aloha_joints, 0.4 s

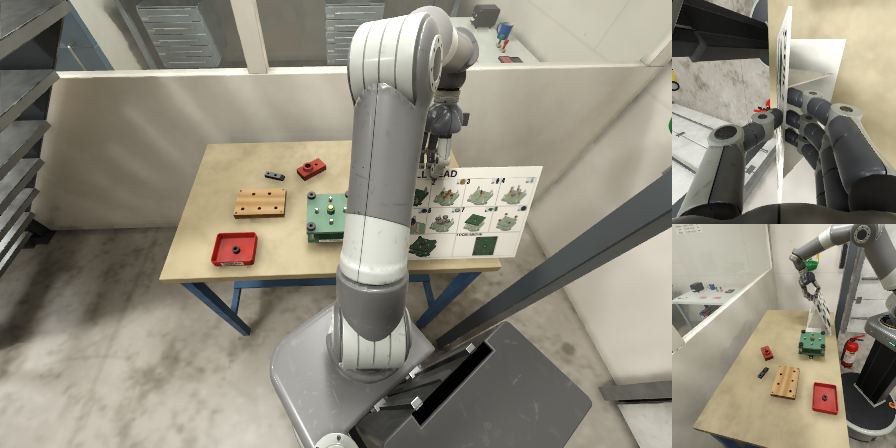R joints 36 33 -31 85 -30 107 -66, 288 -436 259, -35 25 -90, 74 -52 -43, 0, tips 0 -12 175, 30 9 178, 0 9 178, -30 10 177. Torso joints 816. Base. Head -36 55. Camera -2 114 795, 46 -34 -82, -59 -81 0
[0.620, 0.575, -0.545, 1.484, -0.528, 1.870, -1.146, 0.00, 0.000, -0.012, 0.175, 0.030, 0.009, 0.178, 0.000, 0.009, 0.178, -0.030, 0.010, 0.177, 0.816, 0.000, 0.000, 0.000, -0.629, 0.960]

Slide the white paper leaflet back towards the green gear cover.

[0.578, 0.552, -0.538, 1.518, -0.522, 1.862, -1.101, 0.00, 0.000, -0.002, 0.171, 0.030, 0.002, 0.176, 0.000, 0.003, 0.175, -0.030, 0.005, 0.176, 0.816, 0.000, 0.000, 0.000, -0.629, 0.960]
